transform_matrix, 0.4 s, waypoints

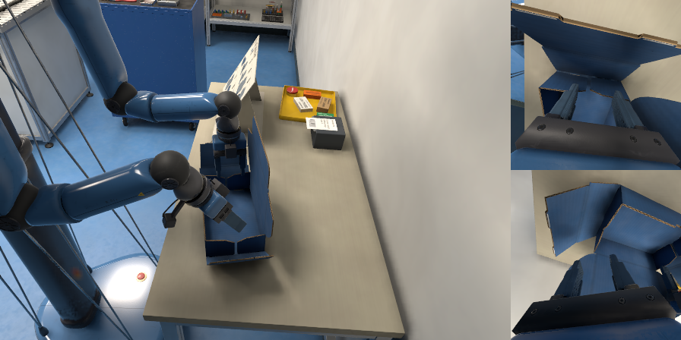R 495 -146 1044, 54 17 -83, -59 78 -22, 50. L 476 114 962, 5 -10 -99, 98 18 3, 63. Base. Camera 515 -675 1677, 4 75 -67, 100 1 6
right matrix: -0.602 -0.591 0.537 0.495 -0.606 0.776 0.174 -0.146 -0.520 -0.221 -0.825 1.044; gripper: 0.050
left matrix: -0.173 0.984 0.050 0.476 0.979 0.177 -0.102 0.114 -0.109 0.032 -0.994 0.962; gripper: 0.063
base: 0.000 0.000 0.000

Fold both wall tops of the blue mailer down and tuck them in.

right matrix: -0.802 -0.209 0.559 0.536 -0.171 0.978 0.120 -0.229 -0.572 0.001 -0.820 1.051
left matrix: -0.173 0.984 0.038 0.474 0.979 0.176 -0.101 0.114 -0.106 0.019 -0.994 0.956; gripper: 0.062
